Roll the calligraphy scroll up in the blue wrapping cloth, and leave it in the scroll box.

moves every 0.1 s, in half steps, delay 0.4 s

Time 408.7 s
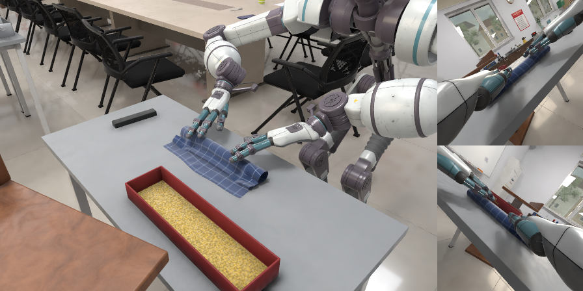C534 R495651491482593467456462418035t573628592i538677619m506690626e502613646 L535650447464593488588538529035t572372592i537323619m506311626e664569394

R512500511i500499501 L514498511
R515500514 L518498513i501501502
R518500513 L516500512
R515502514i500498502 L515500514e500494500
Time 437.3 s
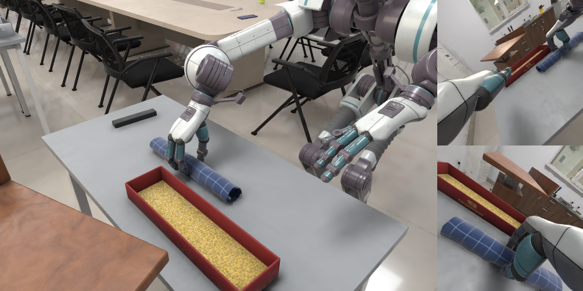C534 R480639439500600500425500433038t521522654i530580655m506581655e491609570 L577614397488599493585514550035t572372592i538323619m506311626e720544408

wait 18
R500494500
R500486500
R500478500m500491497
R500474500
R501470498
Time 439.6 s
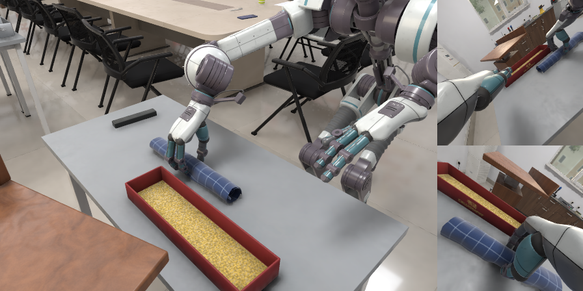C534 R480638439500600500425500433038t521523654i530581655m506581655e491609570 L577614397488599493585514550035t572372592i538323619m506311626e720544408

R501468498
R501470498t501512497i500493498m500495499e495480496
R500474497i500496500
R500474493t500505499i500495499m500497500
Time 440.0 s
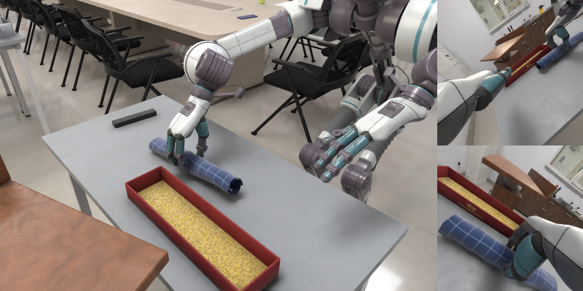C534 R480633439500600500426500433012t522540651i530570652m506575653e491607569 L577614397488599493585514550035t572372592i538323619m506311626e720544408

R501472488t500506499i500493499m500496500
R500468480t501508498i500492498m500496499
R502470474t501509498i499491498m500496500
R503474470t501510497i499490497m500496500
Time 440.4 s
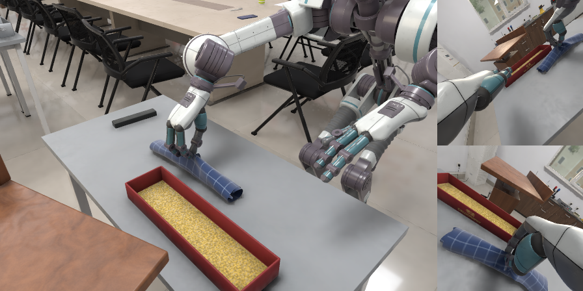C534 R480627439500600500426500433000t523548649i530566652m506570652e490604568 L577614397488599493585514550035t572372592i538323619m506311626e720544408

R503476467t501511497
R504482465t501512496i500489496m500497499
R505490464t501513496m500497499
R503494462t501513496i499488496
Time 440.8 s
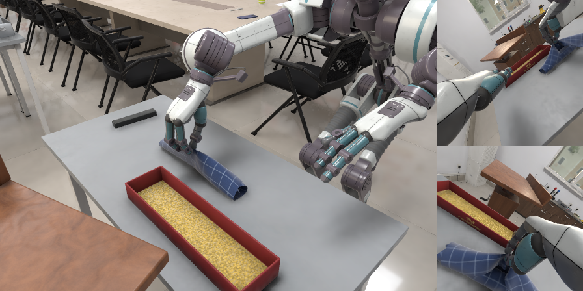C534 R481621434500600500426500433000t522548650i530565653m506565652e491600562 L577614397488599493585514550035t572372592i538323619m506311626e720544408

R502496461m500498500e508486466
R503498460t501514495i499487495m500498500
R504500458t502515495m500497500
R504500455497502500500
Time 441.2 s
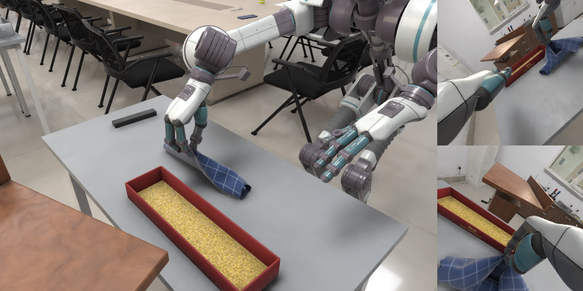C534 R481618427500600501426500433000t522548651i530565654m506562651e492598556 L577614397488599493585514550035t572372592i538323619m506311626e720544408

R502500454t502516495i499487495
R501500456m500497499
R504498455i499486495
R504500455t502517494
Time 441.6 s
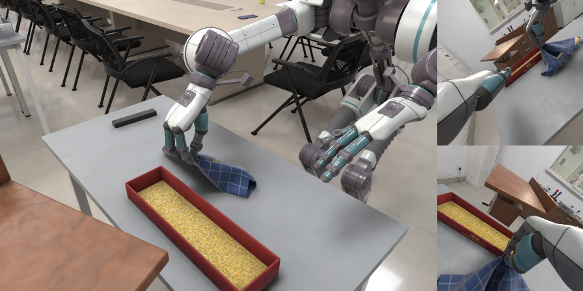C534 R482618417500600500425500434000t522548651i530564654m506561652e496596545 L577614397488599493585514550035t572372592i538323619m506311626e720544408

R506500456i500485494m501496498
R504498458t502518494e519482462
R503496460e519480462
R503496462500502500500e521484463
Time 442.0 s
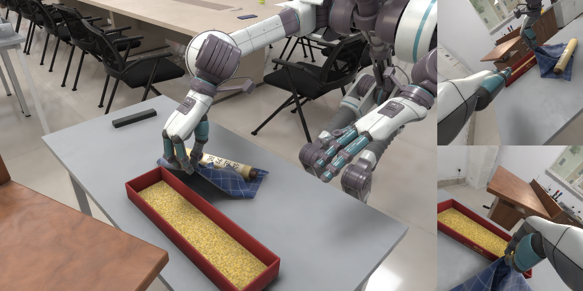C534 R483618408500600500425500434000t522547652i529564654m506560653e499595538 L577614397488599493585514550035t572372592i538323619m506311626e720544408

R505502464
R502500464499500502500
R503500467
R502500471
